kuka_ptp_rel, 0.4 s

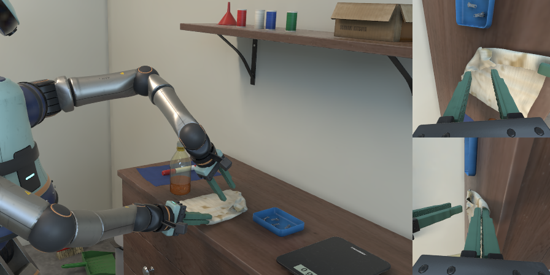R joints 62 0 -100 71 -22 -27 7, 523 218 17, 61 74 -28, -21 -19 -96, 2. L joints 102 35 -118 90 -115 81 27, 564 304 69, 35 47 -81, -42 -69 -59, 36. Torso joints 306. Camera 727 -935 581, -17 95 -28, 98 19 3

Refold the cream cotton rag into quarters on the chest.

R: GRIP(0.0)
L: PTP_REL {A1 -3.02, A2 -5.37, A3 0.25, A4 -1.62, A5 -4.14, A6 5.24, A7 18.42}
